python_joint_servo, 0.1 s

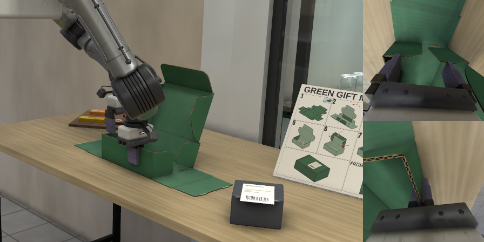R joints 20 36 -70 106 31 -79 -35, 304 -155 42, 1 0 -100, -98 -17 -1, 3. L joints 52 18 -102 99 46 -77 10, 354 15 98, 6 2 -100, 99 15 6, 93. Torso joints 523. Base. Camera -422 -1490 532, 54 81 -24, 84 -54 4
right.servo_j([0.341, 0.636, -1.228, 1.845, 0.533, -1.372, -0.608])
right.gripper.move(0.003)
left.servo_j([0.909, 0.318, -1.778, 1.736, 0.801, -1.337, 0.175])
left.gripper.move(0.093)
torso.move(0.523)
base.move(0.000, 0.000, 0.000)

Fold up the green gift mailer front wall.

right.servo_j([0.335, 0.632, -1.222, 1.837, 0.534, -1.368, -0.590])
right.gripper.move(0.000)
left.servo_j([0.904, 0.341, -1.758, 1.718, 0.863, -1.307, 0.135])
left.gripper.move(0.094)
torso.move(0.521)
